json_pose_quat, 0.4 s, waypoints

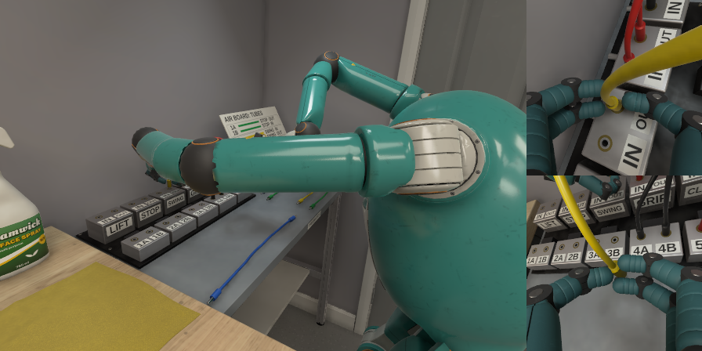R 499 75 974, 76 28 -59, 10 -94 -31, 1, tips 0 -9 130, 12 11 132, -12 5 129. L 724 102 933, 38 -61 -70, -93 -27 -26, 14, tips 0 16 129, 12 -14 130, -12 -16 131. Base. Camera 59 721 1262, 45 -83 -33, -87 -49 3
{"right": {"position": [0.499, 0.075, 0.974], "rotation": [0.166, -0.892, 0.021, -0.421], "gripper": 0.001, "thumb": [0.000, -0.009, 0.130], "index": [0.012, 0.011, 0.132], "middle": [-0.012, 0.005, 0.129]}, "left": {"position": [0.724, 0.102, 0.933], "rotation": [0.124, 0.707, -0.590, 0.369], "gripper": 0.014, "thumb": [0.000, 0.016, 0.129], "index": [0.012, -0.014, 0.130], "middle": [-0.012, -0.016, 0.131]}, "base": [0.000, 0.000, 0.000]}

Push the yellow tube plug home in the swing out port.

{"right": {"position": [0.499, 0.076, 0.974], "gripper": 0.000, "thumb": [0.000, 0.000, 0.124], "index": [0.012, -0.008, 0.116], "middle": [-0.012, 0.011, 0.134]}, "left": {"position": [0.725, 0.102, 0.933], "rotation": [0.123, 0.704, -0.595, 0.369], "gripper": 0.002, "thumb": [0.000, 0.012, 0.130], "index": [0.012, -0.006, 0.131], "middle": [-0.012, -0.009, 0.131]}}
